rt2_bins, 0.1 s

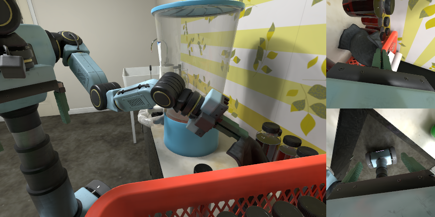R 411 -79 1060, 0 0 -100, 0 -100 0, 110. L 754 210 1001, 84 24 -49, 51 -3 86, 4. Camera 792 -176 1224, -52 76 -40, 83 55 -3

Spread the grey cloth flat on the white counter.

0 128 128 128 128 128 128 0 112 128 118 128 133 128 254
